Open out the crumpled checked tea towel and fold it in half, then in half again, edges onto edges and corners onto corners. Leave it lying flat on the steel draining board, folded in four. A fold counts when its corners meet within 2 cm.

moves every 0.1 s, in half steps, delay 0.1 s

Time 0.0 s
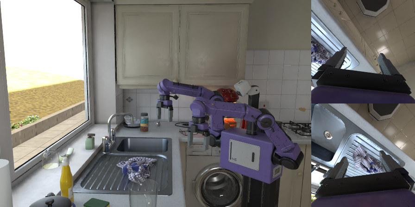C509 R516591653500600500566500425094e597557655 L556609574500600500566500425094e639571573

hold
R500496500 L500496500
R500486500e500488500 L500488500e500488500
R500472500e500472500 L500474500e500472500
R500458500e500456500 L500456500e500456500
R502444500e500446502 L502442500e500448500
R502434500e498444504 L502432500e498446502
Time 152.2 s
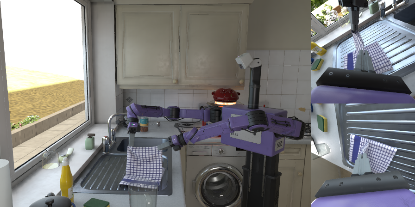C509 R466618607495588453481546587002e532585687 L505618602411541521541551575003e622567551

R483408410488528530500 L481402410530478508500e530476464
R485412402486532534500 L483402402534476508500e530484462
R485416396486532536500 L483408396536474508500e528490464
R485432392486530534500 L483422392538474508500e526502462
R483450392486528530500 L481442390540476508500
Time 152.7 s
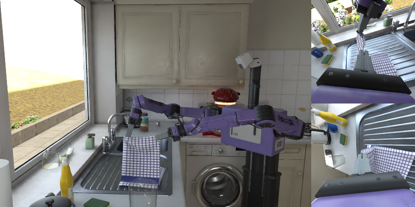C509 R462600590469581450489549586002e531579679 L501599584407533515527536589003e628561545

R481468390484526528500 L481460386542476510500
R481480390484524526500 L481472386544478510500
R483496400486518520500 L485488396538480508500
R485510420488514514500 L487502416530484506500
R492524450 L494516448518490504500
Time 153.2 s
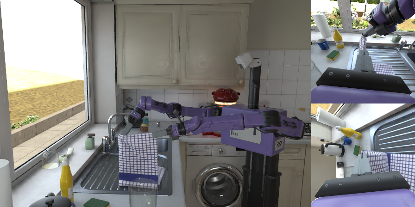C509 R459593568447568450494555583002e532576665 L497590562404525508511509599003e631566538

R494532480e502520488 L498524478508494502500
R498534510500500502500 L502530510496500500500
R502534534506496500500 L504530534488504498500
R508528554510492496500 L508524556476510496500
R511524570512488490500 L513520572468516496500
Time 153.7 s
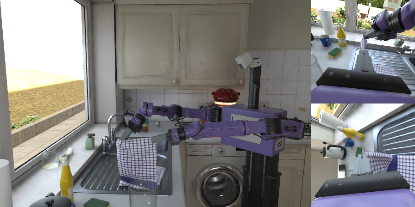C509 R458599564443565450494557582002e532579662 L497595558403524506507505600003e631572535

R515526586512482482500 L517526588462520494500
R515532596512478476500 L519534596460522492500
R515540602514474472500e497518570 L519544602460522490500e482478532
R515548604514472470500e501522564 L519554600462522490500e482484532
R517556600512472470500 L517564596466522492500
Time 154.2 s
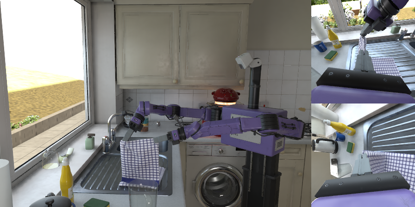C509 R461604580456575450490552585002e531580676 L499600575405529512520528594003e629568540

R517564596512470468500 L519570592470522492500
R515568592512470468500 L519576590472522494500
R515570588512470470500 L519578588474520494500
R513570580510474474500 L515578580476518494500
R513570574510478478500 L513576568480516494500
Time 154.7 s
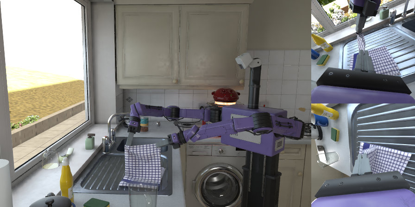C509 R464616599483585450484547587002e531585685 L503614593409537518535546582003e624569546

R511570566510482480500 L512574562484514494500
R511570564510482482500 L514574558486514494500
R510570560508482482500 L512574558486512494500
R510566558508484484500e502524504 L510570552486512496500e482540526
R506548542 L508552540490508496500e488536516
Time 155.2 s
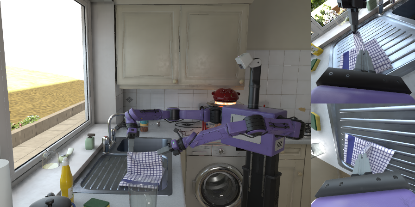C509 R466632613503589455478545587002e532589688 L505631607413543522545554571003e618575554

R504526524504494494500 L506528522e494524506
hold
hold
hold
hold
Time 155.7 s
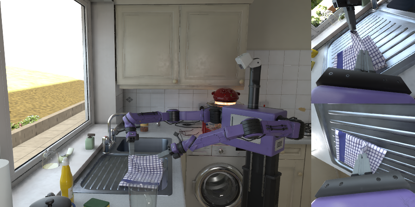C509 R467637618508590457477544587002e532590688 L506636611414545523548556568003e618579555

hold
hold
hold
hold
hold
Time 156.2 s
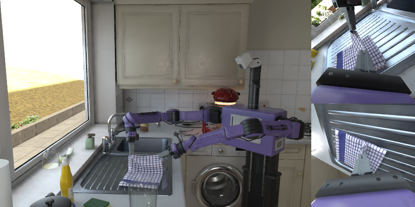C509 R467637618509590457477544587002e532590688 L506636611414545523548556568003e618579555

R498466482498504506500 L498468484504498502500
R496434462494510510500 L494434466508494502500
R494404446492514516500 L492406450512490504500
R496394440492516518500 L494394444514488504500
R496392438490518518500 L492394442516486506500
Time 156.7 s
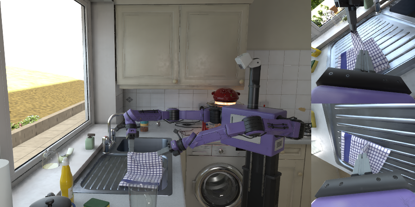C509 R466629613503589455478545587002e532588688 L505628607413544523545554571003e619574553

R491394436490520518500e498472482 L490394440518486506500e528452474
R487402426488524524500e498476476 L487398430522482506500e530464468
R485408414488526528500 L485402416528480506500e530474464
R485414404488530532500 L483404404532476508500e530480464
R485416400488532534500 L483408398534476508500e528484466
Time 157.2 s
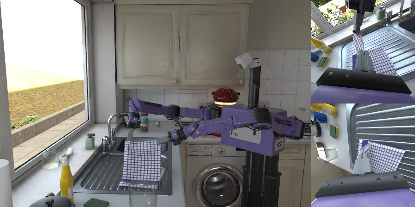C509 R464609600484585450484547587002e531582684 L503608594409538518535545582003e625564547

R485430398488530534500 L483420396536476508500
R483444396486528532500 L483434394538476508500
R483460394486526528500 L483454390538478508500
R481476392486522524500 L481470388540478508500
R481492396486520520500e509500420 L483486390538480508500
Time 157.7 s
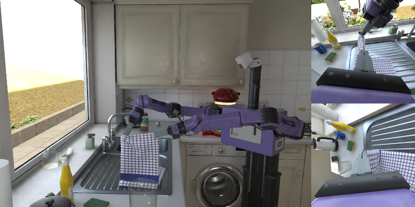C509 R460596579456575450491552585002e531577673 L499593574405530512519524595003e630563541

R483508402488516518500e511508418 L485502396534482508500
R483528412490512512500 L487520406528484506500
R485540424492510508500 L487536420522486504500
R488548442 L490546438516490502500
R492550462 L494548458510492502500
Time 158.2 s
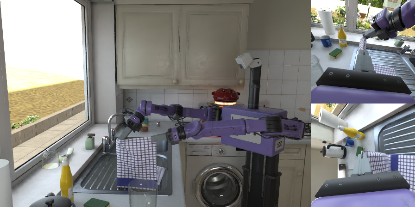C509 R457597560444566450494557582002e533577656 L496593554403524506507502600003e631571535

R496548486500502500500 L500548484504496500500
R500546508504500498500 L504548508
R502544524506498496500 L506544524496502498500
R504540536508498496500 L506540538492504498500
R506530548508496494500e486514548 L508528550484506498500
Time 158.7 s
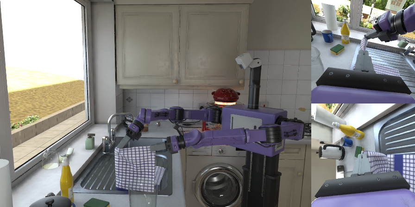C509 R456607557443566451495557582002e534580653 L495603550403523504504498600003e631580534

R510520562508492492500e482512560 L513516566480510498500
R513510574508488490500e483510570 L515510580474514496500
R513508582508486488500 L517508590472516496500
R515506588510484484500 L517510598468518494500e488478516
R515508590510482482500 L519514600466520494500
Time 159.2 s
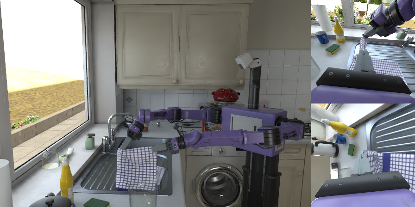C509 R458611568450572452494553585002e531582665 L497607562404526507511512599003e630582535

R515514590510480480500 L519522598466520492500
R515524588510478478500 L519534596466520492500
R515534586510478476500 L517542594468520494500
R515542584510476474500 L517552592468520494500
R513548582510476474500 L517556584472520494500
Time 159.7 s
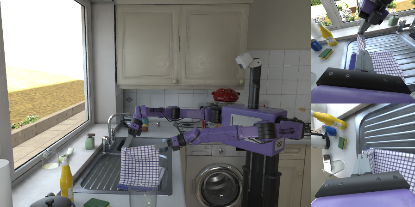C509 R461615585466580451489548587002e531583678 L501612582406532513524533591003e626577540

R513550580510476474500e500520528 L517558580474518492500
R515550576508476474500e500522520 L517560576476518492500
R515546572508476474500 L515556570478516492500
R510534552 L510540550
R506518530
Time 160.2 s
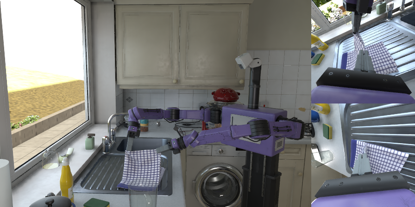C509 R464624601489587452484546587002e531587684 L503624598410539518537547580003e622577547

R504506512502496496500
hold
hold
L502500500
R500500502
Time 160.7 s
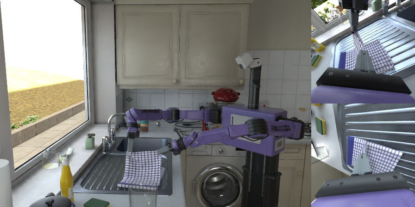C509 R465627604495588453482545587002e531588684 L504626601411541519539549578003e621577549

hold
hold
hold
R500496504500498500500 L502496504498502500500
R500494510 L502492510
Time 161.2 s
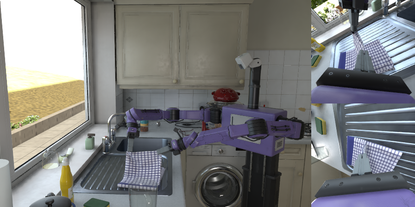C509 R465627605495588453482545587002e531588684 L504626601411541519539549578003e621577549

R500490514500496498500 L502488516496502500500e498498504
R502490516 L502486516e498498504
L502490512e498496504
L502494506e500496502
Le500496502
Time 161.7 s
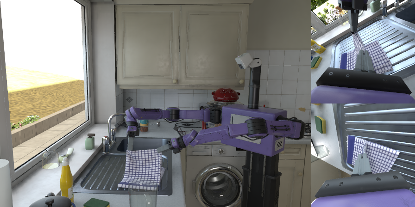C509 R465625607496588453481546587002e531587686 L504624604411541519540551576003e621576550

R500498500
R500498500
hold
hold
R502518516502494498500 L504520516494506498500
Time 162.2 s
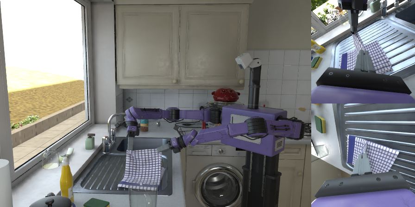C509 R465625607497588453481546587002e531587686 L504624604411541519540551576003e620576550

R504538532502490494500 L508540530488510496500
R506556544504488490500 L510558542482512494500
R506560550504488490500 L510562546480514494500
R506558548504488492500 L510560544480516492500
R506556544502490494500 L512556538480518492500e486506532
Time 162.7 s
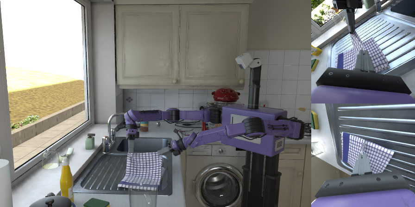C509 R466632613503589454478545586002e532589687 L506632609413544521545556570003e618577554

R506552540502492494500 L512550532480518492500e488508528
R506552538502494494500 L512548528480520492500e490506526
R506550536502494496500 L512546526482518494500e488502530
R506548534 L510544524484516494500e490500530
R504540528500496498500 L508540522488512496500e490508526
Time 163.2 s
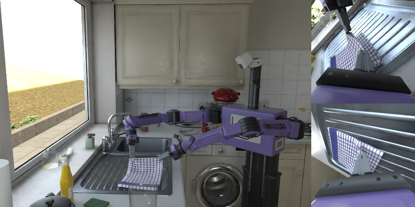C509 R467643621510589456475545586002e532592691 L508642616418552525556562555003e616578560

R504534522 L506536518e494514518
R502530516 L504532512
R502528514 L504530510
R500520510 L502522508
hold
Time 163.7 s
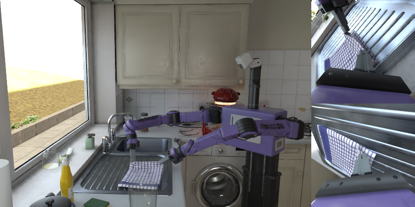C509 R468650625512589456474545585002e533595693 L508650620420554526560564549003e614581564

R500504502 L502504502
hold
hold
hold
R500498502500500500521 L502500500500500500514
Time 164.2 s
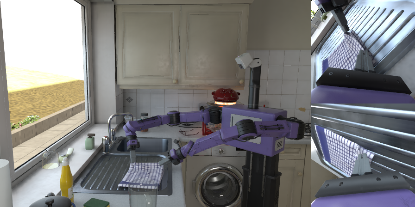C509 R468652626511589456474545585002e533595693 L508651620420554526560563549003e614582565

R500498504500500500522 Le500506496
R500496504 L502498502
R500494506 L500498504
R498492508 L500500508
R498492512 L500502512
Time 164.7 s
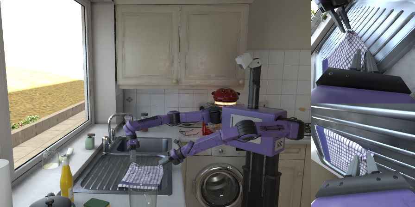C509 R468651627511589456474545585024e534595694 L509651621420554526560563549017e614583564

R498490516 L510504514
R500486518500500500503 L520504512
R500480522 L532500510
R502474524500500500506 L542494508500500500503
R502458534 L554478506e516488454
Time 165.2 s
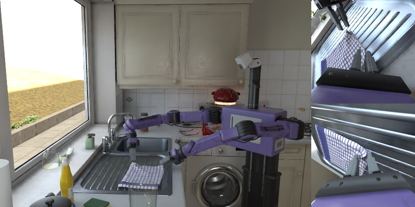C509 R468649630511589456474545585027e534594696 L511652623420554526560563549017e615584563

R504440544500500500506e512484536 L566460501502500500506e522476442
R510426554 L578442495504496500500e529464434
R516418562500500500506 L586428487508492502508e539460424
R521412568 L590420481510488502500e543458426
R523410570500500500505 L590414477514486502507e549458426
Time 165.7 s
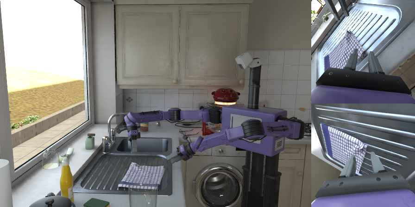C509 R469638639511589456474545585045e536591703 L524644623420554526559563551033e619579552

R523410572 L590412475514486502500e551460432
R523414568 L586416475514486502500
R516438550 L564438481510490502500
hold
R504488510
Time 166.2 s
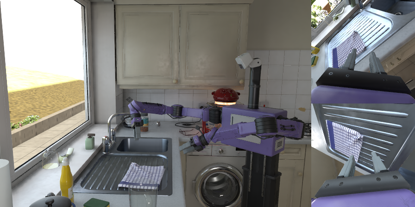C509 R473621652510589456474545585050e541586713 L541628618417550523553558562040e629571538

R500498502
hold
hold
hold
hold
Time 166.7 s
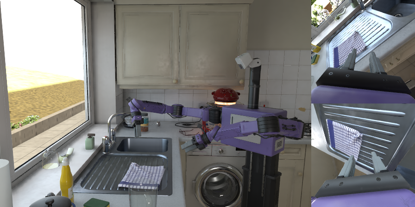C509 R473619653511589456474545585050e542586713 L543626617417550523552558563040e630570537

hold
R502500498
hold
hold
hold
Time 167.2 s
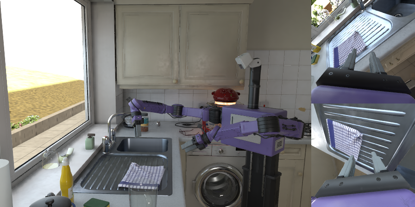C509 R474619653511589456474545585050e542586714 L543626617417550523552558563040e630570537

hold
hold
R496512490508508500492 L484510502512492496493
R494524480518518500483 L466520504524486492486
R490534472526524502500 L452528504532480488500
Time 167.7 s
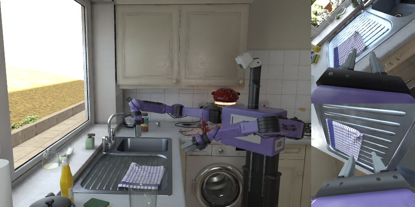C509 R474620653511590457475545586042e542586713 L542626617417550523552557564034e630571537

R490536468528528502491 L446530502536476488493
R488538468530528502500 L446530504536476488500
R490538468530528502491 L446530504538476488493e480558518
R490538470530528502500 L446530506538476488500
R490538470530528502493 L446530504538476488495
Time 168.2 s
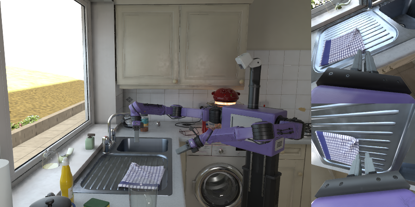C509 R471627647504596473491527596015e538586708 L532632619418552522545535582012e625580541

R490540468530528502500 L446530504538476488500
R490538468530528502495 L446532504536476488495
R490540468528526502500 L444532504534478488500
R490542468524522502500 L444534506530480490500e480546542
R490548468516516502500e486520446 L440536504520486494500
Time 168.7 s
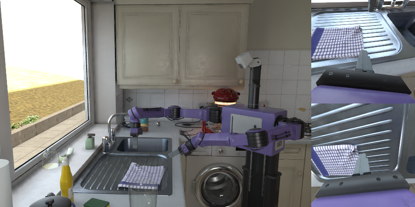C509 R469635641500600493510507599000e534586698 L521639620419554522532509594000e621589547

R490556468e490524456 L436540503
R490560468 L432542503
R490558468 L436540503
R494542476 L454528502
hold
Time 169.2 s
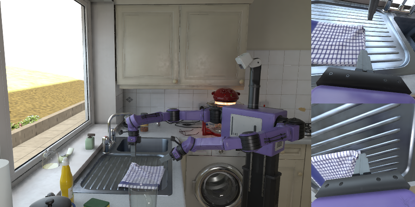C509 R467647634500600500517500599000e532591687 L507647621419555522526500597000e616596560

hold
hold
hold
hold
L498500500
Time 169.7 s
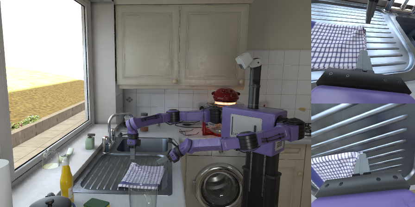C509 R467648633499600500517500599000e532591686 L505649621419554522526500596000e616597562

hold
R500500500
R498500500
hold
hold
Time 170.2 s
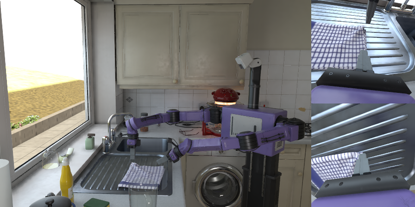C509 R466648633499600500517500599000e532591686 L505649621419554522526500596000e616597562

hold
hold
R504520500 L502510500
R506540500 L502520500
R506552500 L500528500
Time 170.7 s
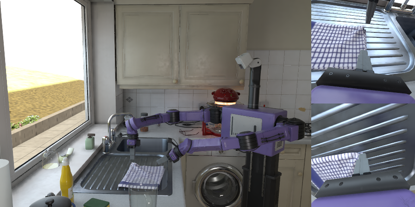C509 R466649633499600500517500599000e532591686 L505649621419554522526500596000e616597562

R504546500 L500526500
R502532500 L500518500
L502510500
hold
hold
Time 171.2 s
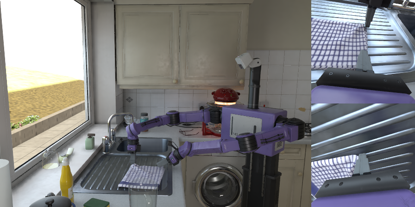C509 R467657633500600500517500599000e532593686 L505653621419554522526500596000e616599563

hold
hold
hold
hold
L498500498
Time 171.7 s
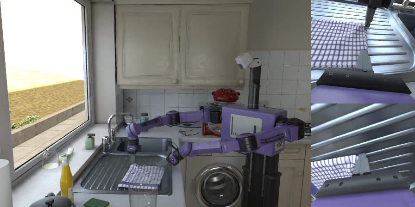C509 R467657633499600500517500599000e532594686 L505654621419554522526500596000e616599563

hold
hold
hold
hold
R500502500
